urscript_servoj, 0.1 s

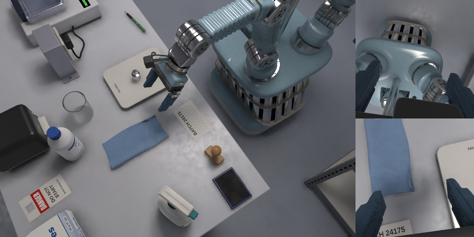R joints 105 -10 21 71 -3 66 -171, 118 -729 106, 0 -55 -84, -100 3 -2, 85. L joints -75 25 -28 58 -2 114 47, 308 -52 154, 0 0 -100, 0 -100 0, 94. Torso joints 239. Camera 503 -891 895, -33 21 -92, 53 85 0
servoj([1.8284, -0.1779, 0.3642, 1.2358, -0.0489, 1.1442, -2.9759]) # right
rq_move(24) # right
servoj([-1.3126, 0.4389, -0.4898, 1.0171, -0.0335, 1.9956, 0.8266]) # left
rq_move(0) # left
set_torso([0.239])

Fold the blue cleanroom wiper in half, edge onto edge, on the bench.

servoj([1.8122, -0.1975, 0.3816, 1.1721, -0.0808, 1.2310, -2.9497]) # right
rq_move(1) # right
